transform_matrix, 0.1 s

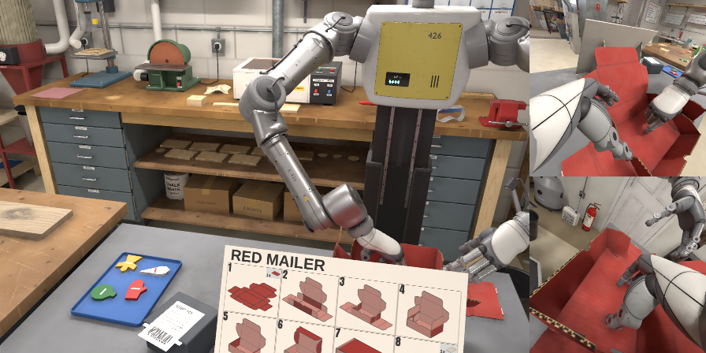R 545 -23 858, 0 1 -100, 3 100 1, 40, tips 12 11 133, 16 87 135, 7 47 70, -11 45 63. L 581 129 969, -26 -64 -72, -94 32 5, 95, tips 10 4 134, 25 -107 135, 7 -107 135, -11 -107 132. Base. Camera 1480 -56 1568, -86 -26 -43, -28 96 -1
right matrix: -0.999 0.034 -0.001 0.545 0.034 0.999 0.012 -0.023 0.002 0.012 -1.000 0.858; gripper: 0.040; thumb: 0.012 0.011 0.133; index: 0.016 0.087 0.135; middle: 0.007 0.047 0.070; ring: -0.011 0.045 0.063
left matrix: -0.202 -0.945 -0.259 0.581 -0.694 0.325 -0.643 0.129 0.691 0.050 -0.721 0.969; gripper: 0.095; thumb: 0.010 0.004 0.134; index: 0.025 -0.107 0.135; middle: 0.007 -0.107 0.135; ring: -0.011 -0.107 0.132
base: 0.000 0.000 0.000

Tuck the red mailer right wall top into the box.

right matrix: -0.999 0.032 -0.002 0.544 0.032 0.999 0.015 -0.026 0.002 0.015 -1.000 0.847; gripper: 0.025; thumb: 0.012 0.019 0.133; index: 0.016 0.081 0.135; middle: 0.007 0.048 0.070; ring: -0.011 0.045 0.062
left matrix: -0.143 -0.969 -0.201 0.580 -0.668 0.245 -0.703 0.123 0.730 0.034 -0.682 0.953; gripper: 0.102; thumb: 0.009 0.009 0.133; index: 0.025 -0.110 0.135; middle: 0.007 -0.111 0.135; ring: -0.011 -0.112 0.132
